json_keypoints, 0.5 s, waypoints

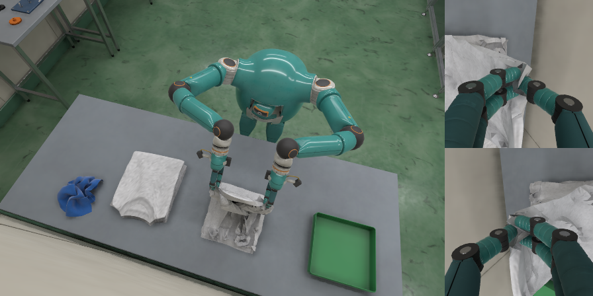R 659 -116 310, 57 1 -82, -82 0 -57, 0, tips 0 -10 146, 12 3 147, -12 5 147. L 668 98 309, 57 -1 -82, 82 0 57, 0, tips 0 7 146, 12 -6 148, -12 -4 147. Base. Camera 963 -2 1218, -45 -13 -88, -28 96 1
{"right": {"points": [590.5, -118.2, 408.5, 667.3, -116.4, 315.8, 650.9, -116.5, 304.3], "thumb": [0.0, -9.7, 145.7], "index": [11.5, 3.3, 146.9], "middle": [-11.5, 5.1, 146.6]}, "left": {"points": [600.0, 99.5, 407.2, 676.5, 98.1, 314.3, 660.1, 98.1, 302.9], "thumb": [0.0, 7.3, 146.1], "index": [11.5, -5.9, 147.7], "middle": [-11.5, -4.2, 146.8]}, "base": [0.0, 0.0, 0.000]}

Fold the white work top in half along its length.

{"right": {"points": [592.6, -118.9, 406.2, 669.4, -117.8, 313.4, 653.0, -117.9, 302.0], "thumb": [0.0, 12.6, 133.7], "index": [11.5, -13.9, 138.0], "middle": [-11.5, -11.7, 138.5]}, "left": {"points": [602.4, 100.9, 404.9, 679.0, 100.2, 312.0, 662.5, 100.2, 300.6], "thumb": [0.0, -16.5, 132.6], "index": [11.5, 14.3, 137.0], "middle": [-11.5, 13.9, 137.3]}, "base": [-0.5, 0.0, 0.000]}
